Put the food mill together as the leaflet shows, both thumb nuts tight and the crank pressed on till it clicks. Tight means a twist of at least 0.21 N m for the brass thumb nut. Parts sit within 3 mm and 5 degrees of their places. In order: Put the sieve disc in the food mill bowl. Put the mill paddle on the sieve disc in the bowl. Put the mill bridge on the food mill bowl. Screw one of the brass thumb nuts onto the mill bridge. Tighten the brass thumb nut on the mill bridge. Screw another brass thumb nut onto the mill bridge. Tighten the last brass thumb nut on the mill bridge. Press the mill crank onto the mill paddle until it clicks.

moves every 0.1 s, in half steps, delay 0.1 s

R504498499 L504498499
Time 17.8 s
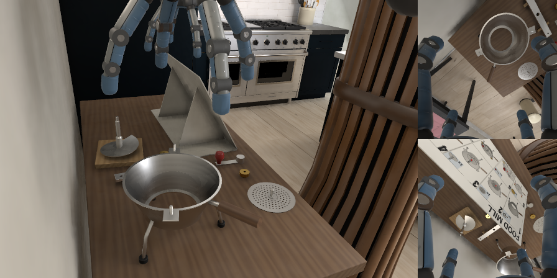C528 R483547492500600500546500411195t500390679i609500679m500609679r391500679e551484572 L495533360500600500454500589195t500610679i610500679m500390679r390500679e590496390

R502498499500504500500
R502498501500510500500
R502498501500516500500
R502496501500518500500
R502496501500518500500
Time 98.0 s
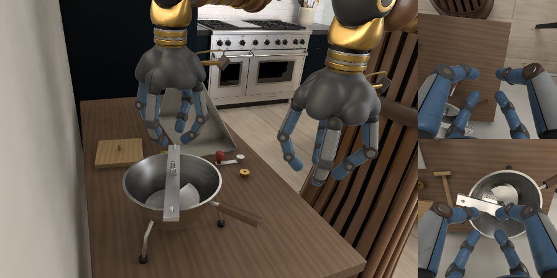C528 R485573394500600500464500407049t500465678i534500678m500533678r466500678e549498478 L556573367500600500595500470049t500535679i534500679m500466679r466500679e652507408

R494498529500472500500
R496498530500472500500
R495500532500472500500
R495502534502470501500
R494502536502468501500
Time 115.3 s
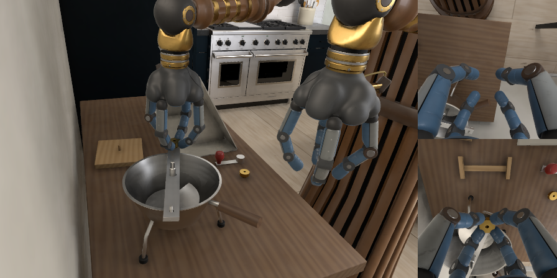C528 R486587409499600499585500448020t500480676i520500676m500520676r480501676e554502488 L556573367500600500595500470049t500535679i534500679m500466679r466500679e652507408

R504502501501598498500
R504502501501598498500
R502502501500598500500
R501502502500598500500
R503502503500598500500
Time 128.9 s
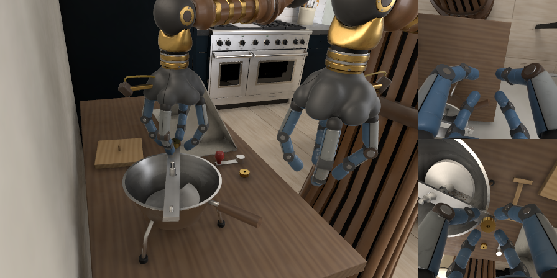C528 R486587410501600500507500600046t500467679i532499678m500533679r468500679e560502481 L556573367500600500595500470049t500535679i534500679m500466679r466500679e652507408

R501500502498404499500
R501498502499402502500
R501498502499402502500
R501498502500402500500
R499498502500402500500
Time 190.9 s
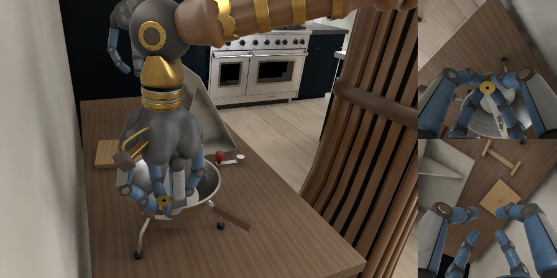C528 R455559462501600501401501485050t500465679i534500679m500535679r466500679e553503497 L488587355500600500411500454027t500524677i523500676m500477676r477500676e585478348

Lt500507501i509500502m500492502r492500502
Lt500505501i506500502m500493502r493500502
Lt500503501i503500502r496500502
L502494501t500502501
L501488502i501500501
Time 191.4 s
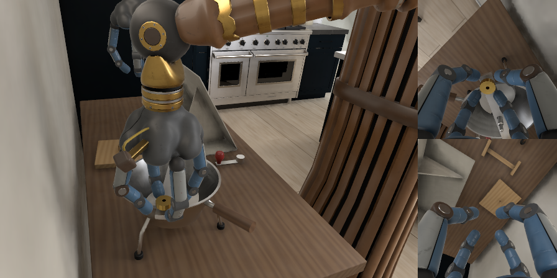C528 R455558462501600501401501485050t500465679i534500679m500535679r466500679e553503497 L488587355500600500411500454044t500532678i532500678m500468678r468500678e585478348

L502488501500482500500r499500500
L502494501500458500500
L503498503502434501500
L503498503500414500500m500499501e495508517
L502498501500402500500
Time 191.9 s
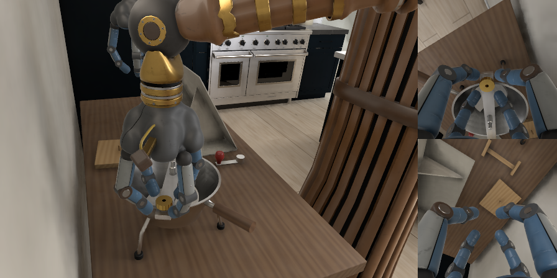C528 R455559462501600501401501485050t500465679i534500679m500535679r466500679e553503497 L488586355500600501435501424045t500532678i532500679m500468678r467500678e586480350

L502500501500398500500
L504500501500398500500
L503498503498400499500
L503498503498400499500
L504498501500400500500e493506519
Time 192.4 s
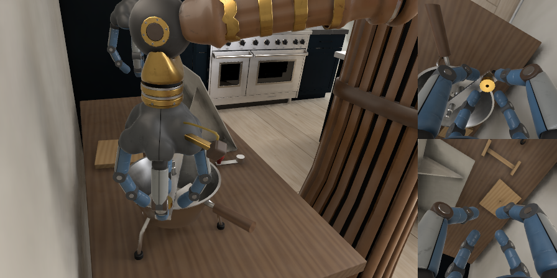C528 R455559462501600501401501485050t500465679i534500679m500535679r466500679e553503497 L487586355500600500525501403046t500532678i532500679m500467679r467500678e588485357

L502498501500402500500
L502498501500402500500
L504498501500400500500
L502496501500400500500
L504498501500402500500
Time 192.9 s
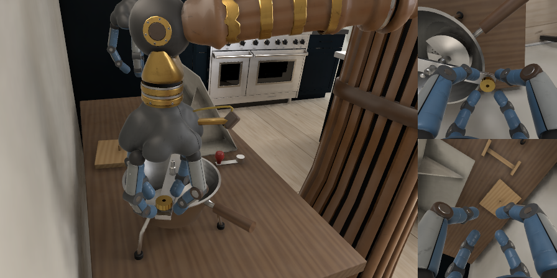C528 R455559462501600501401501485050t500465679i534500679m500535679r466500679e553503497 L487586355499600501594501465046t500532678i532500679m500467679r467500678e589488363

L504498501498402499500e490502514
L504498501498400499500
L502498501500400500500
L502498501500402500500
L502498501500402500500
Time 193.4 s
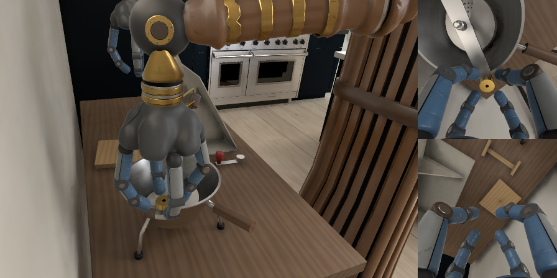C528 R455559462501600501401501485050t500465679i534500679m500535679r466500679e553503497 L487585354500600500583500555046t500532679i532500679m500467679r467500678e588490368

L503498503500400500500
L502498501500400500500
L500496500500402500500e489498509
L502498501500402500500
L504498501498402499500
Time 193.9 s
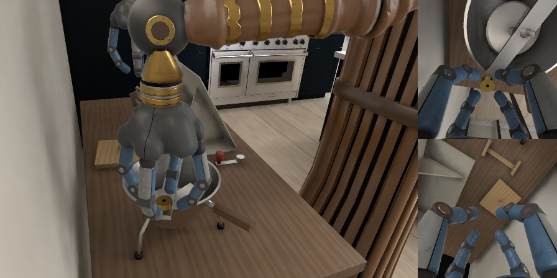C528 R455559462501600501401501485050t500465679i534500679m500535679r466500679e553503497 L487585354500600501504499600046t500532678i532500679m500467679r467500678e588492373

L504498501498402499500
L502498501500400500500
L502498501500400500500
L502498501498402499500e490496508
L502498501498412499500
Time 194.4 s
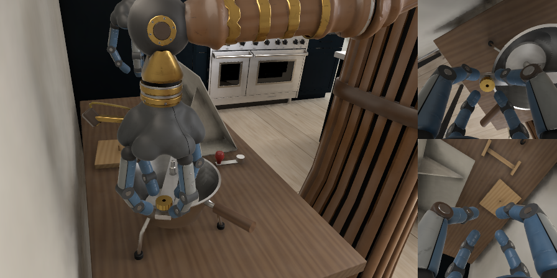C528 R455559462501600501401501485050t500465679i534500679m500535679r466500679e553503497 L487585354500600501421500561046t500532679i532500679m500467679r467500678e587492377

L502498499500428500500
L504502501500452500500
L504508501500478500500
L504510501
hold
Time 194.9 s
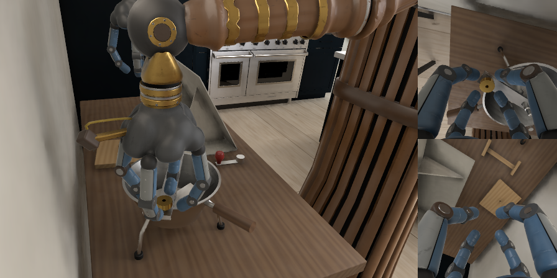C528 R455559462501600501401501485050t500465679i534500679m500535679r466500679e553503497 L488587354501600501402500518046t500532679i532500679m500467679r467500678e586492379

L502498501
hold
hold
Lt500495501i494500500m500506500r505500501
Lt500490501i489500500m500511500r510500501
Lt500498499i496500499m500504498r503500499
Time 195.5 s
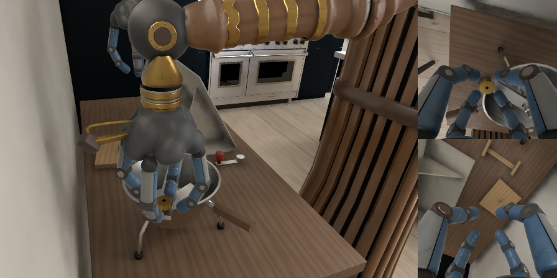C528 R455559462501600501401501485050t500465679i534500679m500535679r466500679e553503497 L488587354500600501402500518036t500528680i528500679m500472680r471500680e586492379

Lt500490495i485500493m500515493r515500493
Lt500496500i496500500m500504500r505500500
Lt500494498i492500497m500508497r508500497
Lt500490495i483500491m500517491r516500491
Lt500485491i476500485m500524485r523500485
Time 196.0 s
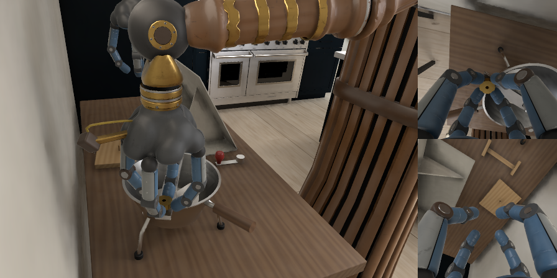C528 R455559462501600501401501485050t500465679i534500679m500535679r466500679e553503497 L488587354500600501402500518022t500521677i521500677m500479677r479500677e586492379

L502498501499514502500t500488493i480499488m500520488r520500488
L502498501499536502500m500519489r518500489
L504498501500560500500i481500489
L502498501500582500500
L502498501500594500500t500489494m501518489r518499490
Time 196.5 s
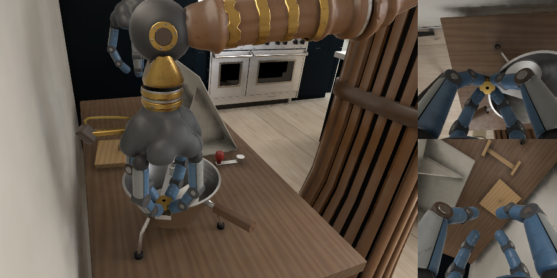C528 R455559462501600501401501485050t500465679i534500679m500535679r466500679e553503497 L488587354500600501418500558021t500520677i520500677m499479677r479500676e587492377

L504498501500598500500e496490478
L504498501500598500500
L502498501500598500500
L502498501502598501500
L504498501502598501500
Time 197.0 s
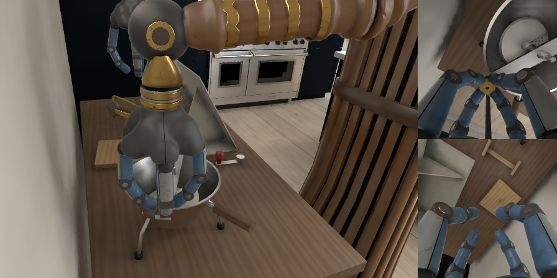C528 R455559462501600501401501485050t500465679i534500679m500535679r466500679e553503497 L487587354500600500498500600021t500520677i520500677m499480676r479500677e587491373

L504498501500598500500
L504498501500600500500e494488478
L504496501500600500500
L504496501502598501500t500490494i482502489m502518489r518498489
L504496501502596501500
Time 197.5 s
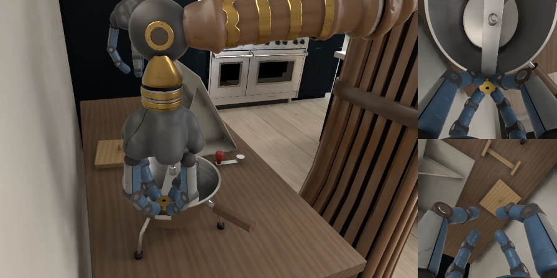C528 R455559462501600501401501485050t500465679i534500679m500535679r466500679e553503497 L487587354500600500585500553021t500520677i520500677m500479676r479500676e588490368

L504496501500598500500
L504496501500598500500e490484475
L504496501500600500500t500489494i481501489m502519489r519498489
L504496501500602500500
L504496501500602500500
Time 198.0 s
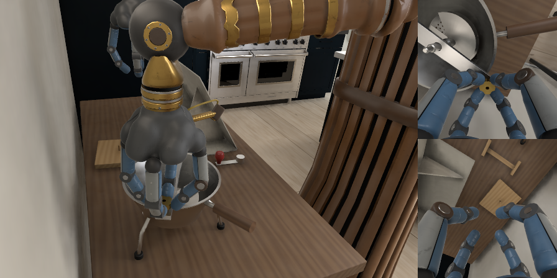C528 R455559462501600501401501485050t500465679i534500679m500535679r466500679e553503497 L487587355500600500595500470021t500520677i520500677m500480676r479500676e588488363

L504496501502602501500
L502496501502604501500e486480474
L502498501500604500500
L502496501500604500500
L504496501500602500500
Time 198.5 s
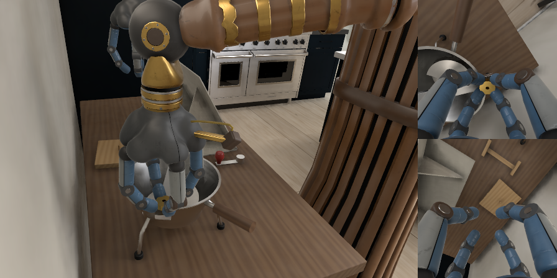C528 R455558462501600501401501485050t500465679i534500679m500535679r466500679e553503497 L487587355500600500528500404021t500520677i520500677m500480676r479500676e587484357

L504498501500602500500
L504498501502604501500e484476477
L504498501502604501500
L503498503500602500500
L503498503500586500500
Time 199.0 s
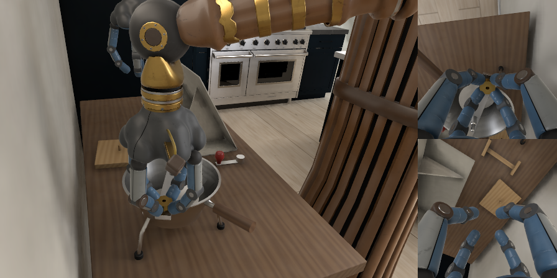C528 R455559462501600501401501485050t500465679i534500679m500535679r466500679e553503497 L488587355500600500436500423021t500521677i520500677m500480676r480500676e585480351

L503498503502566501500
L503498503502540501500
Lt500488493i480499488
hold
hold
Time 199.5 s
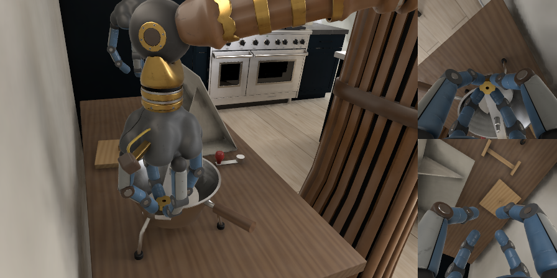C528 R455559462501600501401501485050t500465679i534500679m500535679r466500679e553503497 L488587355500600501415500448023t500522677i521501677m500479677r479500677e585478349

Lt500493496i488500494m501511494r512499494
Lt500499499i498500499m500502499r502500499
Lt500501500i501500500m500499500r499500500
Lt500501500i501500500m500499500r499500500
Lt500501500i501500500m500498500r498500500
Lt500502500i502500500m500498500r498500500
Lt500507500i508499500m500493501r493500501
Lt500509501i510499501m500492502r492500502
Li508499501m500493501r493500501
Lt500503501i504500501m500495501r496500501
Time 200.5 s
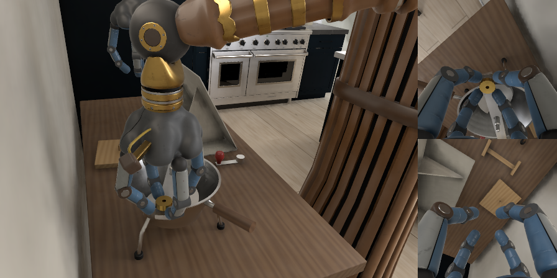C528 R455559462501600501401501485050t500465679i534500679m500535679r466500679e553503497 L488587355500600501415501448040t500531678i531500678m500471678r471500678e585479349

L502494501r497500501
L502490501
L502488501500492500500
L502492501500470500500
L502496501500444500500e494502509
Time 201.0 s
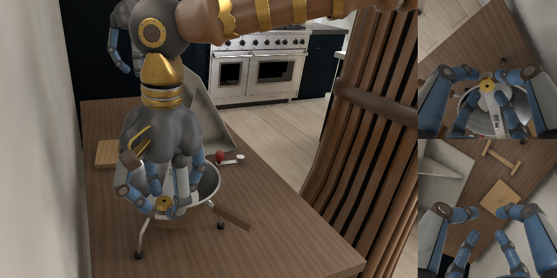C528 R455559462501600501401501485050t500465679i534500679m500535679r466500679e553503497 L488586355500600501418500443045t500532678i533500678m500468678r468500679e586479349

L504498501500418500500
L502496501500402500500
L503498503498398499500
L504498501498398499500
L503500503500398500500
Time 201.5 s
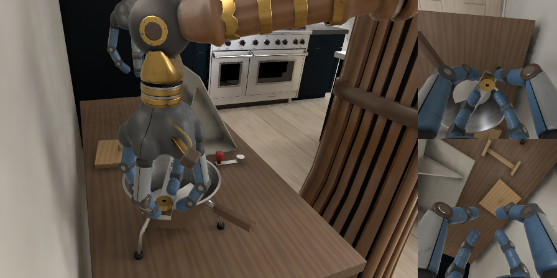C528 R455558462501600501401501485050t500465679i534500679m500535679r466500679e553503497 L487585355500600501487500401045t500532678i533500678m500468678r467500679e588483354

L504500501500396500500e494506521
L504500501500396500500
L502498501500398500500
L504498501501398498500
L502496499498398499500
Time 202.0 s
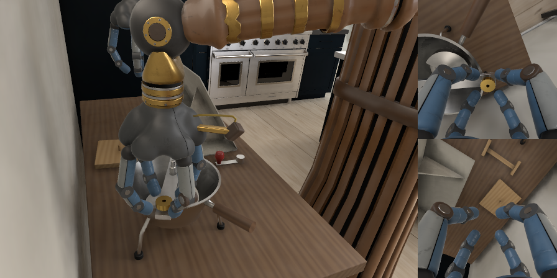C528 R455559462501600501401501485050t500465679i534500679m500535679r466500679e553503497 L487586355499600501576501435045t500532678i533500678m500468678r467500679e589487361

L501498502498398499500
L503500503500398500500
L504498501500400500500e492502514
L502498501500402500500
L501496498498402499500
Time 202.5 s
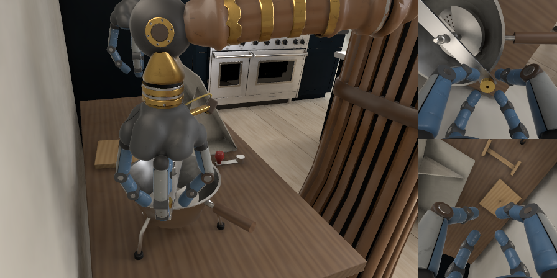C528 R455559462501600501401501485050t500465679i534500679m500535679r466500679e553503497 L487586355500600500597500525045t500532678i533500678m500468678r467500679e589489366

L504498501500402500500
L504498501500402500500
L502498501500402500500
L502496499498402499500e489500509
L504498501498402499500
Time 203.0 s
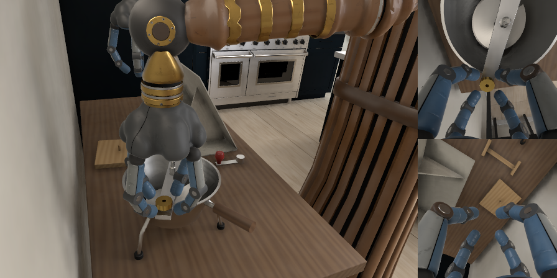C528 R455559462501600501401501485050t500465679i534500679m500535679r466500679e553503497 L487585354500600501536499593045t500532678i533500678m500468678r467500679e588491371

L502498501500402500500
L501498502500404500500
L502496501500404500500
L502498501500402500500
L502498501498402499500
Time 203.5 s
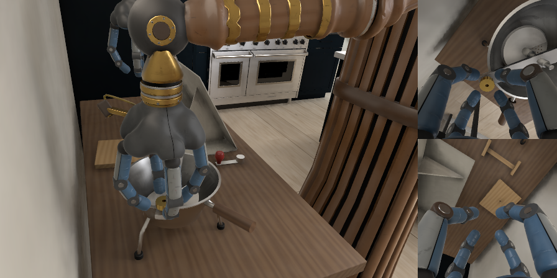C528 R455559462501600501401501485050t500465679i534500679m500535679r466500679e553503497 L487585354500600501447499585045t500532678i533500678m500468678r467500679e587492376

L504498501498402499500e494498509
L506498502500414500500
L504498501500430500500
L504500501500456500500
L504506501498482499500
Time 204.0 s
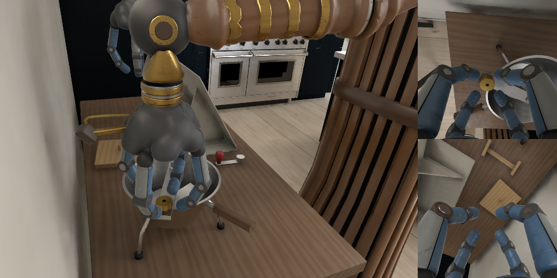C528 R455559462501600501401501485050t500465679i534500679m500535679r466500679e553503497 L488585354500600501402500522045t500532678i533500678m500468678r467500679e587493379

L504506501
L502502501
hold
hold
Lr501500500
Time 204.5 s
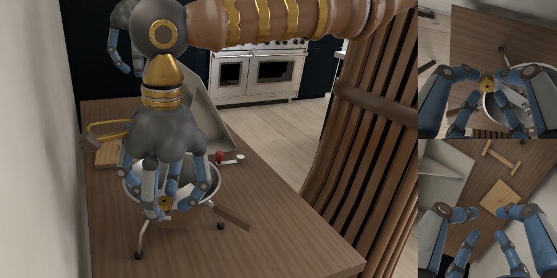C528 R455559462501600501401501485050t500465679i534500679m500535679r466500679e553503497 L488586354501600500402501518045t500532678i533500678m500468678r468500679e587493379

Lt500495501i495500501m500505501r506500500
Lt500489501i489500501m500511501r511500500
Lt500498499i496500498m500504498r505500498
Lt500489494i484500492m500516492r517500492
Lt500496500i496500500m500504500r503500500
Lt500493498i491500497m500509497r508500497
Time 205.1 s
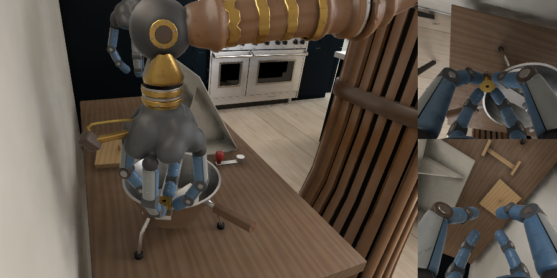C528 R455559462501600501401501485050t500465679i534500679m500535679r466500679e553503497 L488586354501600500402501518024t500522677i523500677m500479676r479500677e587493379

Lt500487494i480500490m500518491r518500490
Lt500483489i474500483m500526483r525500483
L504500501500514500500t500489494i483500490m500516491r516500491
L502500501500538500500t500492496i487500493m500512494r511500494
L504500501502564501500i488501494m500511494
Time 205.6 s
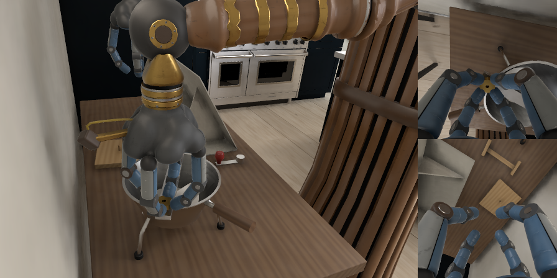C528 R455559462501600501401501485050t500465679i534500679m500535679r466500679e553503497 L488587354501600500405501531021t500521677i521499677m499480677r480500676e587493379

L504500501501586502500t500491495i486501492m501514492r513499493
L504502501499596502500t500489494i483501491m501516491r516499491
L504502501500598500500i483501490m501517490e492488477
L502502501500598500500
L501502502500598500500
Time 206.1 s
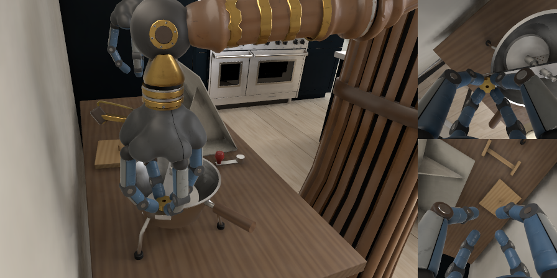C528 R455558462501600501401501485050t500465679i534500679m500535679r466500679e553503497 L487587354500600500464500593021t500521677i521499677m499480676r480500676e588492374

L503500503500598500500
L504502501500598500500
L503502503500598500500i483502491m502518490r517499491
L503502503500598500500e490488476
L503502503500598500500
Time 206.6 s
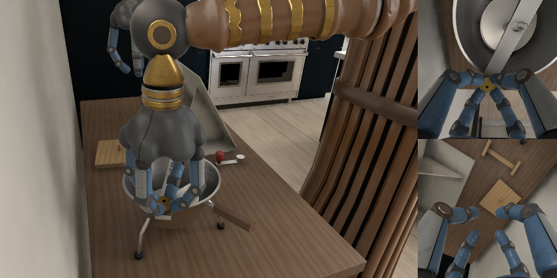C528 R455559462501600501401501485050t500465679i534500679m500535679r466500679e553503497 L487587354500600499553501585021t500521677i521499677m499480677r480500676e588491370

L503502503502598499500i483503491
L505502504502598499500
L505502504500600500500
L505502504500600500500
L508502502500600500500e492486475
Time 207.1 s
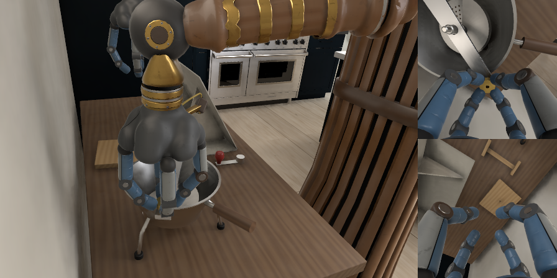C528 R455559462501600501401501485050t500465679i534500679m500535679r466500679e553503497 L487587354500600500600500507021t500521677i521499677m499480677r480500677e588489366

L506502502500602500500e491484473
L506500502500602500500
L506500502501602498500
L506500502501604498500i484503491m503517490r517498491
L504500501502604501500
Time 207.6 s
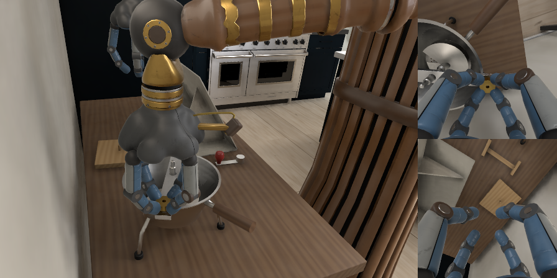C528 R455559462501600501401501485050t500465679i534500679m500535679r466500679e553503497 L487587355500600500561500421021t500521677i520499677m499480677r480500677e588486359

L504502501502604501500e484478475
L504502501500602500500
L504502499500602500500
L504502499500604500500
L504502499500604500500
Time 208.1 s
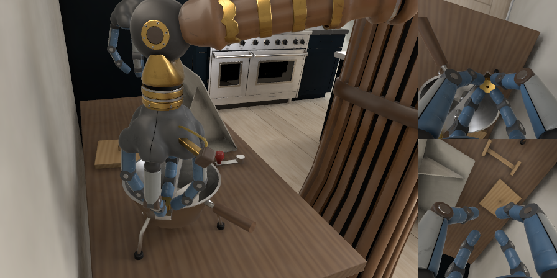C528 R455559462501600501401501485050t500465679i534500679m500535679r466500679e553503497 L488587355499600500468500405021t500521677i521500677m500480676r480500677e587482353

L504502501500600500500e483476479
L504502501500584500500
L504502501500564500500
L502502501500538500500
hold
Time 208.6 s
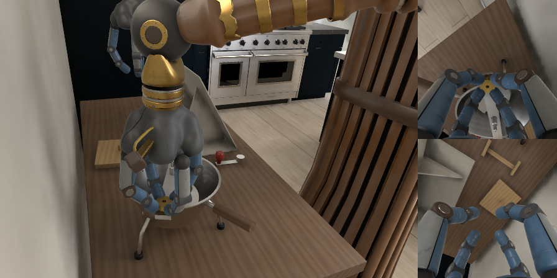C528 R455558462501600501401501485050t500465679i534500679m500535679r466500679e553503497 L488587355500600500415500448021t500521677i521500677m500480676r480500676e585478349

Lt499489494i483501490m501517490
hold
Lt499491495i486501492m501514492r513499493
Lt500497498i494500497m500505497r505500497
Lt500501500i500500501m500499500r499500500
Lt500501500i501500500r499500500
Lt500502500i502500500m500499500r498500500
Lt500502500i502500499m500498500r498500500
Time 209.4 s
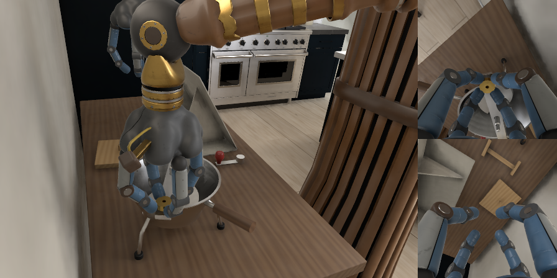C528 R455559462501600501401501485050t500465679i534500679m500535679r466500679e553503497 L488587355500600500414500448025t500523677i523500677m500478677r478500677e585478349

Lt500506500i505500500m500495500r494500500
Lt500507501i508500501m500490501r492500501
L504496501t500507502m500492502r492500502
Lt500504501i505500501
Lm500498501r497500501
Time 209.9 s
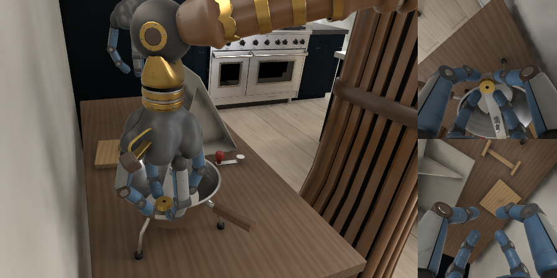C528 R455558462501600501401501485050t500465679i534500679m500535679r466500679e553503497 L488587355500600500415500448043t500532679i531500678m500469678r469500678e585478349

L502494501t500501500i501500501
L502488501500498500500m500499500
L502490501500478500500
L503494503500454500500r499500500
L505498504500428500500
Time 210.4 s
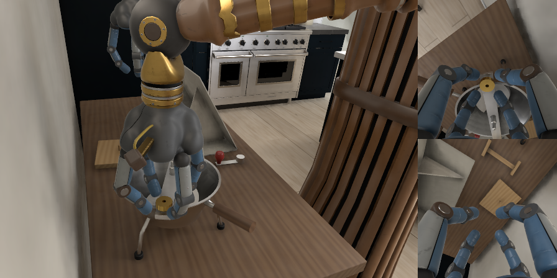C528 R455559462501600501401501485050t500465679i534500679m500535679r466500679e553503497 L488586355500600500425500434045t500532679i532500679m500468678r468500679e586479349

L504498501500408500500
L503498503500398500500
L502498501500398500500e493508519
L502498501500398500500
L500498500500396500500
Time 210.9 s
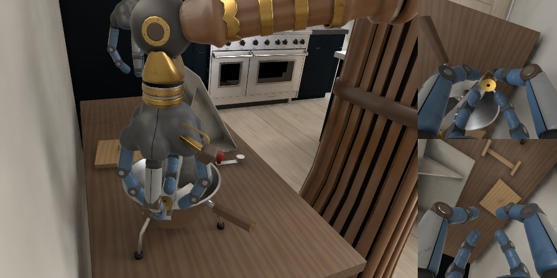C528 R455559462501600501401501485050t500465679i534500679m500535679r466500679e553503497 L487586355499600500509500400045t500533679i532500679m500468678r467500679e588484355

L503498503500396500500
L504496501500398500500
L504498501500398500500
L502500501498398499500
L501500502499398498500e486500519
